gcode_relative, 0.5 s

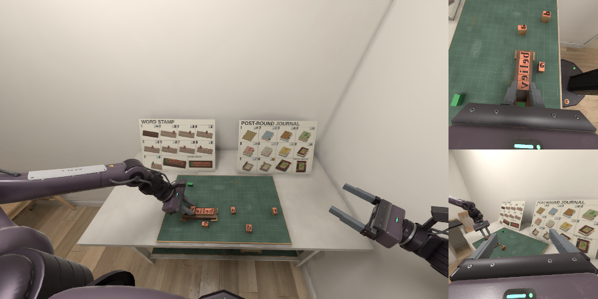R 467 -234 1076, 51 86 -8, 86 -51 -5, 110. L 392 257 870, 15 -52 -84, -96 -29 0, 25. Base. Camera 134 25 1476, 72 23 -65, 30 -95 0

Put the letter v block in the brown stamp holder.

T2 G91 G1 X1.3 Y-2.6 Z-16.3 A0.0 B0.0 C0.0 S0.0
